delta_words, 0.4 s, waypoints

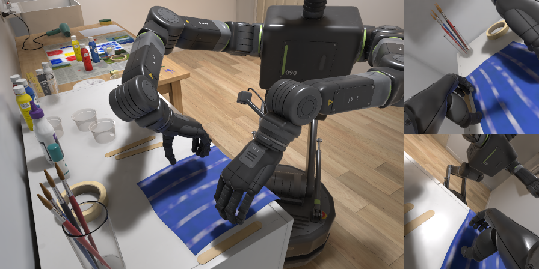R -59 444 549, 0 100 0, 80 0 60, 51, tips 15 14 125, 21 80 126, 4 80 125, -12 80 122, -27 82 109. L 56 441 390, 0 100 0, 80 0 60, 51, tips 15 -14 124, 21 -80 126, 4 -80 125, -12 -80 122, -28 -82 109. Camera 482, -2 58 82, 100 4 0

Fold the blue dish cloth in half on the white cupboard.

R down 23 away 1 ccw 1 open 1t500500500i500500500m500500500r500500500l500500500 L right 1 down 26 away 1t500500500i500500500m500500500r500500500
